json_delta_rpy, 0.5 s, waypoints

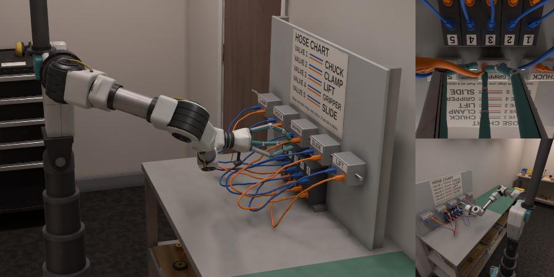R 756 -148 214, 99 -1 -12, 7 87 49, 14, tips 0 -27 200, 5 1 199, -7 5 199. Base. Camera -143 -2156 1025, 28 90 -34, 96 -29 1

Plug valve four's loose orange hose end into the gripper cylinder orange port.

{"arm": {"position": {"x": -0.5, "y": -2.0, "z": 0.2}, "rotation": {"roll": 0.0, "pitch": 0.0, "yaw": -0.1}, "grip": 0.00, "thumb": {"thumb_x": 0.0, "thumb_y": -0.3, "thumb_z": 0.0}, "index": {"index_x": -6.6, "index_y": 1.5, "index_z": -3.0}, "middle": {"middle_x": 7.2, "middle_y": -7.3, "middle_z": -1.5}}, "base": {"forward": 0.1, "left": 0.0, "turn_left": 0.0}}
